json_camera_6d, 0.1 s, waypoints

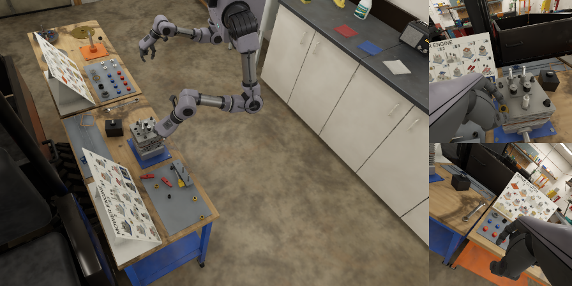R -394 -501 1749, -8 61 78, -89 31 -34, 19, tips 15 22 124, 23 71 125, 5 43 74, -11 40 66, -27 37 60. L -259 -58 1404, -29 26 92, 74 -55 39, 4, tips 15 -33 124, 22 -60 125, 5 -45 63, -12 -43 56, -28 -40 51. Base. Camera 1256, 9 -61 -78
{"right": {"position": [-0.394, -0.501, 1.749], "rotation": [0.454, 0.724, -0.519, -0.887, 0.313, -0.339], "gripper": 0.019, "thumb": [0.015, 0.022, 0.124], "index": [0.023, 0.071, 0.125], "middle": [0.005, 0.043, 0.074], "ring": [-0.011, 0.040, 0.066], "little": [-0.027, 0.037, 0.060]}, "left": {"position": [-0.259, -0.058, 1.404], "rotation": [-0.609, -0.793, 0.032, 0.737, -0.550, 0.392], "gripper": 0.004, "thumb": [0.015, -0.033, 0.124], "index": [0.022, -0.060, 0.125], "middle": [0.005, -0.045, 0.063], "ring": [-0.012, -0.043, 0.056], "little": [-0.028, -0.040, 0.051]}, "base": [0.000, 0.000, 0.000]}

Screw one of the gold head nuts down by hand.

{"right": {"position": [-0.394, -0.502, 1.749], "rotation": [0.447, 0.723, -0.526, -0.891, 0.308, -0.334], "gripper": 0.020, "thumb": [0.015, 0.022, 0.124], "index": [0.022, 0.071, 0.125], "middle": [0.005, 0.043, 0.073], "ring": [-0.011, 0.040, 0.064], "little": [-0.027, 0.037, 0.059]}, "left": {"position": [-0.260, -0.056, 1.403], "rotation": [-0.393, -0.908, 0.147, 0.902, -0.350, 0.253], "gripper": 0.000, "thumb": [0.017, -0.044, 0.121], "index": [0.021, -0.051, 0.122], "middle": [0.005, -0.044, 0.064], "ring": [-0.012, -0.042, 0.056], "little": [-0.027, -0.039, 0.052]}, "base": [0.000, 0.001, 0.000]}
